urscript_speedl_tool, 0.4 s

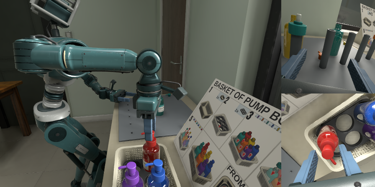R 18 269 409, 0 100 0, -25 0 -97, 42. L -70 346 901, 91 0 -42, -42 0 -91, 80. Base. Camera 1241, -1 34 94, 100 4 0

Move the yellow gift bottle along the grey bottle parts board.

speedl(in_tool([-0.022, -0.102, -0.107, 0.00, 0.01, -0.08]), a=5) # right
rq_move(158) # right
speedl(in_tool([0.000, 0.000, 0.000, 0.00, 0.00, 0.00]), a=5) # left
rq_move(70) # left
set_base([0.000, 0.000, 0.000])
